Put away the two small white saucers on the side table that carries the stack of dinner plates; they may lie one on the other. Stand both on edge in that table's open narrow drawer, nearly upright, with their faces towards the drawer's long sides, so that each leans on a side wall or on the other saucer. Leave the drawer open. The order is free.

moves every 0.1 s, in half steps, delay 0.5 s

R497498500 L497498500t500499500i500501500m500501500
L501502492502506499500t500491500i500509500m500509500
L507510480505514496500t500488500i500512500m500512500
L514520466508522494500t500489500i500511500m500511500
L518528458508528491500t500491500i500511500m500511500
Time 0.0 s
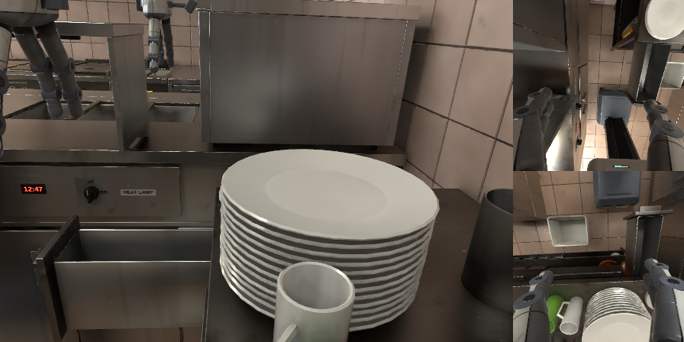C522 R447522339501600500493500600126t500425646i512574647m488574647e424472339 L449521460499600500507500400126t500575645i512426647m488426647e426468455

L521532451508532491500t500493500i500511500m500511500
L519534450510532490500t500494500i500509500m500509500
L521532451510532490500t500494500i500504500m500504500
L521532451510534490500t500497500i500499500m500499500
L521532451510534490500t500498501i500506500m500506500
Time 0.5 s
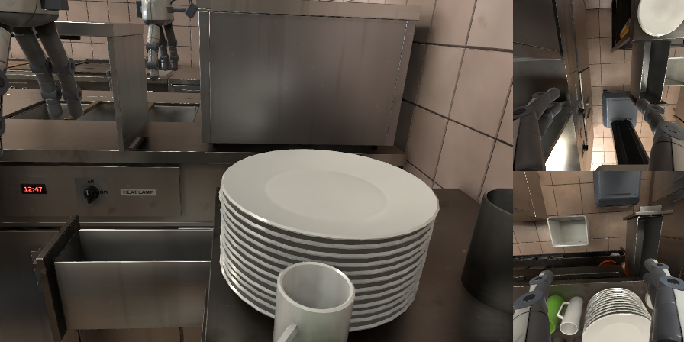C522 R447522339501600500493500600126t500425646i512574647m488574647e424472339 L452525454504600504491504400105t500562646i512439647m488439647e426473447

L521532451510532490500t500501500i500502500m500502500
L521532451511532491500t500499500i500501500m500501500
L521532451511532491500t500487499i500508500m500508500
L521532451510534490500t500497499i500499500m500499500
L520532454510534490500t500494500i500504500m500504500
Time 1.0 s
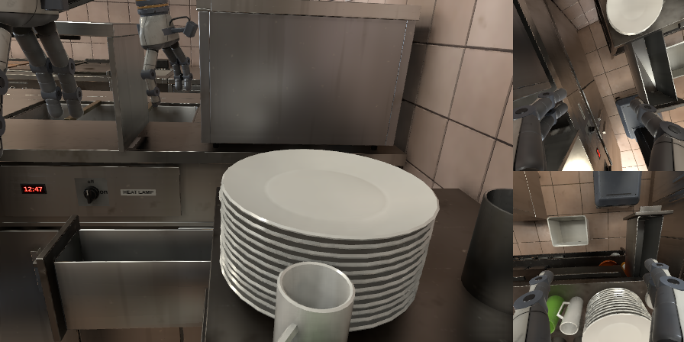C522 R447522339501600500493500600126t500425646i512574647m488574647e424472339 L458535440515598510462515409091t500555646i512447647m488447647e425482433

L520532454508532491500t500505500i500496500m500496500
L521532451508532491500
L522534453510534490500
L521534456510534490500
L521534459510532490500
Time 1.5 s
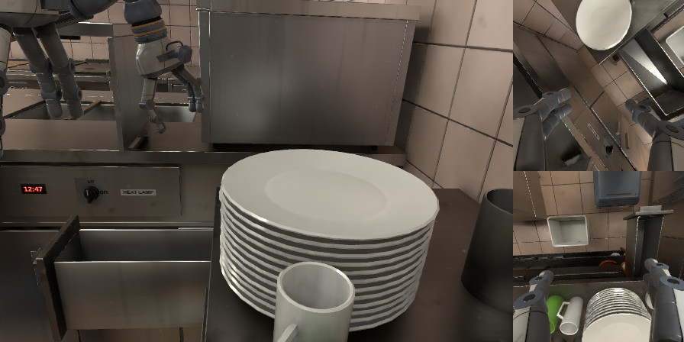C522 R447522339501600500493500600126t500425646i512574647m488574647e424472339 L465545427527595514437528427080t500549646i512452647m488452647e424492420

L523534462510532490500
L527536469510534490500
L530536477508534491500
L533540487508532491500
L535542496510532490500
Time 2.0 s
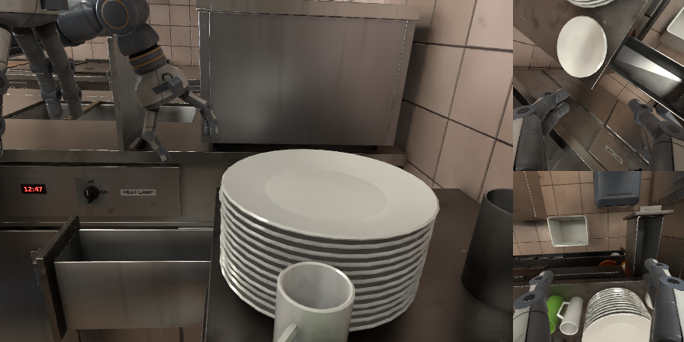C522 R447522339501600500493500600126t500425646i512574647m488574647e424472339 L472555415539591512421540453086t500552646i512450647m488450647e423502411

L532536503508528491500
L525528503507524492500
L514518502504516495500
L506506501
hold
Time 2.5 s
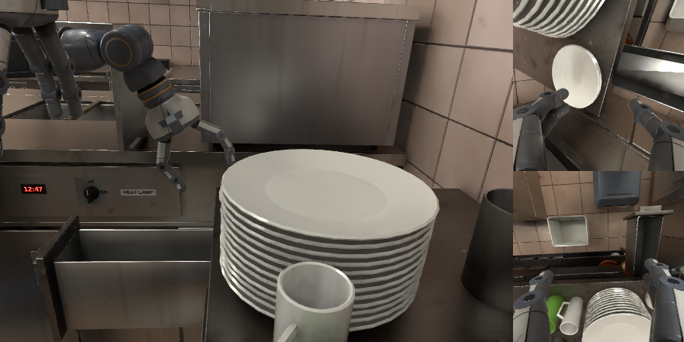C522 R447522339501600500493500600126t500425646i512574647m488574647e424472339 L481566409549587506415550483086t500552646i512450647m488449647e426514409

hold
hold
hold
L496496501
L496494501
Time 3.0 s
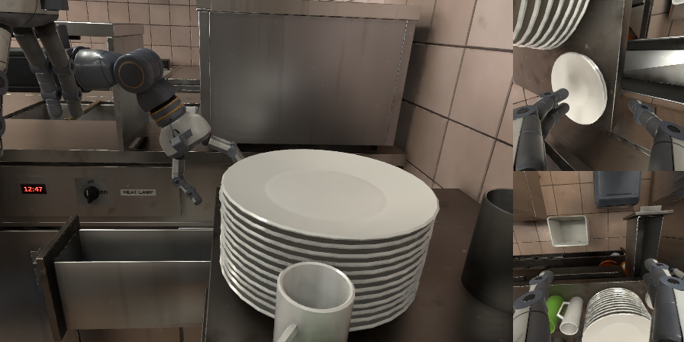C522 R447522339501600500493500600126t500425646i512574647m488574647e424472339 L485571409553585503415553495086t500552646i512450647m488449647e428519411

L496494501
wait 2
L500500500
L511520501
L520542503
L518550504
L510544503
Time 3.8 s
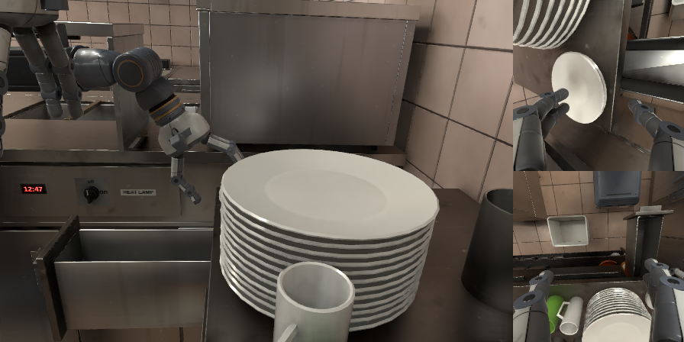C522 R447522339501600500493500600126t500425646i512574647m488574647e424472339 L485571409553585503415553495086t500552646i512450647m488449647e427518411

L498524501
L487506500
L474504500i500501500m500501500
L462502497
L452500497i500504500m500504500
